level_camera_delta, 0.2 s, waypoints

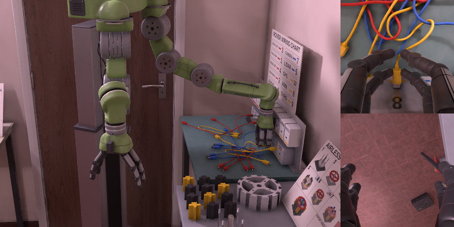R -153 654 1141, 0 100 0, 96 0 -29, 126, tips 18 -74 147, 18 74 147, -18 74 147, -18 -74 147. L 441 871 1838, -2 100 0, -7 -1 100, 7, tips 18 12 146, 18 -11 147, -18 -13 147, -18 13 147. Base. Camera 918, 0 37 93, 100 -1 0

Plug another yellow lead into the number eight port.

R500500500500500500500 L503500500500500500501t500499500i500500500m500524488r500476489 B500500500
